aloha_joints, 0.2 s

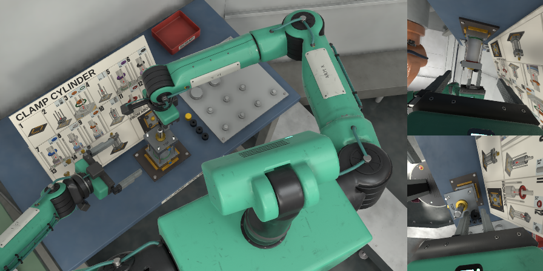R joints 81 20 -97 102 -101 82 -14, 511 -4 149, 0 0 -100, 99 13 0, 27. L joints 44 64 -84 114 -5 21 55, 463 134 138, 26 -94 -21, 96 26 0, 110. Torso joints 764. Base. Camera -90 230 1436, 36 -22 -91, -46 -89 4
[0.762, 1.112, -1.463, 1.987, -0.090, 0.365, 0.954, 1.00, 1.410, 0.345, -1.694, 1.783, -1.759, 1.431, -0.238, 0.24, 0.764, 0.000, 0.000, 0.000]

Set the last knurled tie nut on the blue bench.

[0.762, 1.112, -1.463, 1.987, -0.090, 0.365, 0.954, 1.00, 1.406, 0.345, -1.689, 1.783, -1.762, 1.436, -0.151, 0.24, 0.764, 0.000, 0.000, 0.000]
